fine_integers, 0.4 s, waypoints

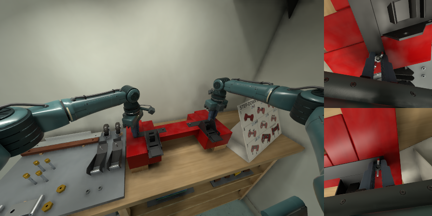R 537 -445 145, 1 0 -100, 2 -100 0, 14. L 535 -5 144, 0 1 -100, -87 49 0, 15. Base. Head -15 31. Camera 116 -23 527, 83 -23 -52, -27 -96 0
53677,-44470,14473,31394,260,162,1440,53468,-473,14377,-15786,27111,97,1457,0,0,0,-2694,5415

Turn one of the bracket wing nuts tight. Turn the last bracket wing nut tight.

53673,-44469,14417,27766,-14862,198,0,53408,-656,14389,-1003,31383,36,21,7,-4,-3,-2685,5419
